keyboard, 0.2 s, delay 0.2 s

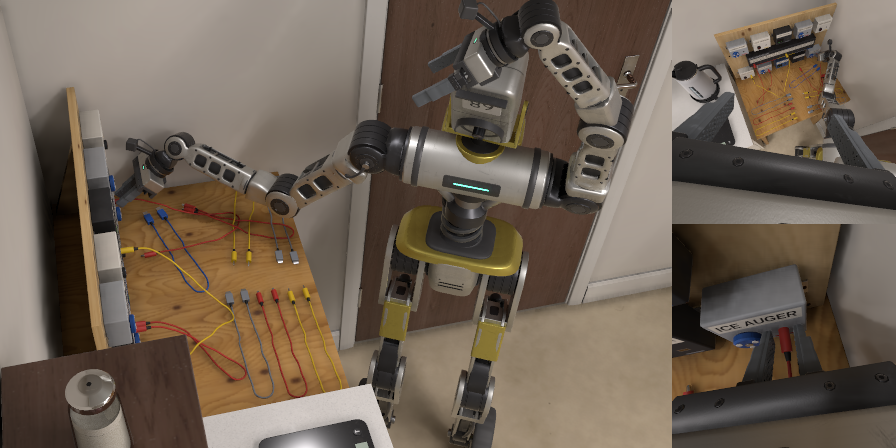R -458 1588 1624, -72 67 -19, -26 0 97, 24. L 197 911 1232, -73 67 14, 29 12 95, 110. Base. Camera 1646, 3 71 70, 100 -5 0

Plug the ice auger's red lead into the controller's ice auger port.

R> d9 r8 w3
